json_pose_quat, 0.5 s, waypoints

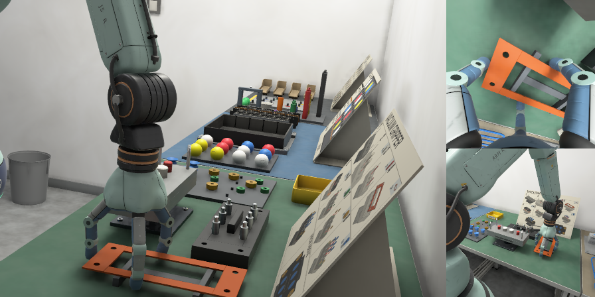R 392 -251 19, -1 1 -100, 98 -19 -1, 110, tips 0 -64 147, 53 30 147, -55 31 147. Base. Camera 529 -1017 401, -2 97 -24, 99 4 10
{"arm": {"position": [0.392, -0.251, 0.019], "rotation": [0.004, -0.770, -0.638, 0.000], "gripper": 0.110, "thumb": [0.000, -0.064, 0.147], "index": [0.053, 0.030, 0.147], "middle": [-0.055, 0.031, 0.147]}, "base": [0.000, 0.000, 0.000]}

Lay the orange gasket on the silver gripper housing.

{"arm": {"position": [0.392, -0.251, 0.029], "gripper": 0.093, "thumb": [0.000, -0.062, 0.147], "index": [0.050, 0.028, 0.147], "middle": [-0.051, 0.029, 0.147]}}
